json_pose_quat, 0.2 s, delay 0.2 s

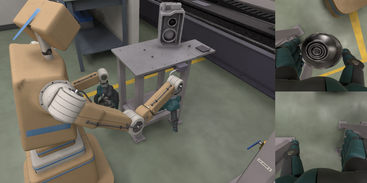R 646 -143 505, -9 0 -100, 0 100 0, 156, tips 0 -96 181, 43 93 184, 14 93 184, -14 93 184, -43 93 184. L 411 295 378, 1 -1 -100, -87 50 -1, 142, tips 0 87 181, 43 -81 184, 14 -81 184, -14 -81 184, -43 -81 184. Camera 72 -784 1406, 38 67 -63, 87 -49 1
{"right": {"position": [0.646, -0.143, 0.505], "rotation": [0.047, -0.001, -0.999, 0.000], "gripper": 0.156, "thumb": [0.000, -0.096, 0.181], "index": [0.043, 0.093, 0.184], "middle": [0.014, 0.093, 0.184], "ring": [-0.014, 0.093, 0.184], "little": [-0.043, 0.093, 0.184]}, "left": {"position": [0.411, 0.295, 0.378], "rotation": [0.000, -0.501, 0.866, -0.006], "gripper": 0.142, "thumb": [0.000, 0.087, 0.181], "index": [0.043, -0.081, 0.184], "middle": [0.014, -0.081, 0.184], "ring": [-0.014, -0.081, 0.184], "little": [-0.043, -0.081, 0.184]}}

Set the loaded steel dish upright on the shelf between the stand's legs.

{"right": {"position": [0.638, -0.142, 0.446], "rotation": [0.066, -0.001, -0.998, 0.000]}, "left": {"position": [0.413, 0.296, 0.346], "rotation": [0.001, -0.501, 0.866, -0.007], "gripper": 0.128, "thumb": [0.000, 0.062, 0.186], "index": [0.043, -0.070, 0.186], "middle": [0.014, -0.069, 0.186], "ring": [-0.014, -0.069, 0.186], "little": [-0.043, -0.070, 0.186]}}
